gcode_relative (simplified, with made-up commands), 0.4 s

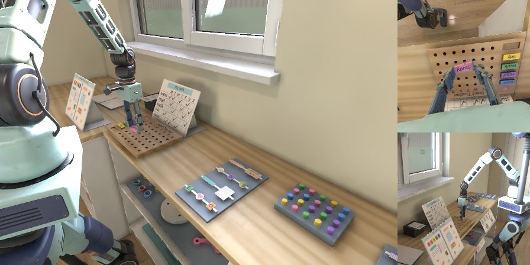R 275 430 853, 0 0 -100, -44 90 0, 53. Base. Camera 204 -481 1281, 33 82 -48, 92 -38 -2

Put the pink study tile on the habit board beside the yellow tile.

G91 G1 X-47.0 Y76.0 Z-0.7 A-0.2 B0.0 C-4.1 S43.7
